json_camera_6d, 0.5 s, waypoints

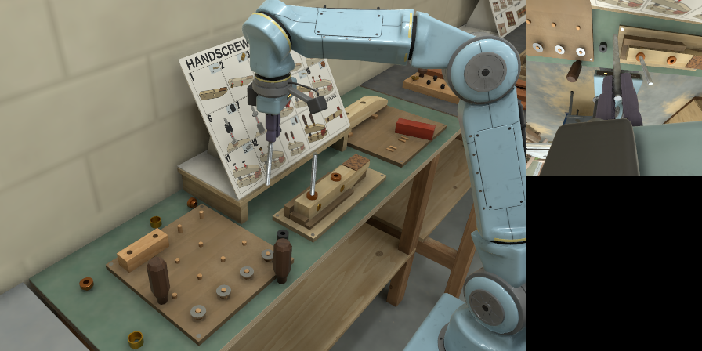R 17 -78 889, 1 82 57, 37 -53 76, 8. Base. Camera 665, 0 -82 -57
{"arm": {"position": [0.017, -0.078, 0.889], "rotation": [-0.929, -0.206, 0.307, 0.370, -0.531, 0.762], "gripper": 0.008}, "base": [0.000, 0.000, 0.000]}

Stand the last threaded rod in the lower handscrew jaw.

{"arm": {"position": [0.085, -0.095, 0.931], "rotation": [-0.936, 0.207, -0.285, -0.352, -0.536, 0.767], "gripper": 0.000}, "base": [0.000, 0.000, 0.000]}
